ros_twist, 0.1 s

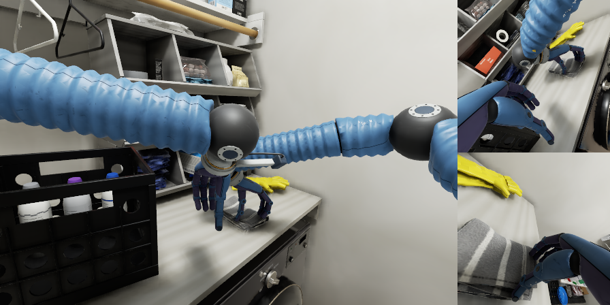R 738 102 37, 2 -8 -100, 33 -94 8, 71, tips 15 -1 142, 23 85 142, 6 86 142, -11 86 138. L 489 205 173, 8 3 -100, -93 -37 -9, 58, tips 15 -5 144, 23 -77 142, 6 -78 142, -11 -78 137. Camera 26 175 432, 97 1 -24, 2 -100 5

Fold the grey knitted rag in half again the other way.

right_twist: {linear: {x: 0.006, y: 0.000, z: -0.004}, angular: {x: 0.00, y: 0.00, z: 0.00}}
right_gripper: {position: 0.072}
right_thumb: {thumb_x: 0.000, thumb_y: 0.000, thumb_z: 0.000}
right_index: {index_x: 0.000, index_y: 0.000, index_z: 0.000}
right_middle: {middle_x: 0.000, middle_y: 0.000, middle_z: 0.000}
right_ring: {ring_x: 0.000, ring_y: 0.000, ring_z: 0.000}
left_twist: {linear: {x: 0.000, y: 0.000, z: 0.000}, angular: {x: 0.00, y: 0.00, z: 0.00}}
left_gripper: {position: 0.058}
left_thumb: {thumb_x: 0.000, thumb_y: 0.000, thumb_z: 0.000}
left_index: {index_x: 0.000, index_y: 0.000, index_z: 0.000}
left_middle: {middle_x: 0.000, middle_y: 0.000, middle_z: 0.000}
left_ring: {ring_x: 0.000, ring_y: 0.000, ring_z: 0.000}
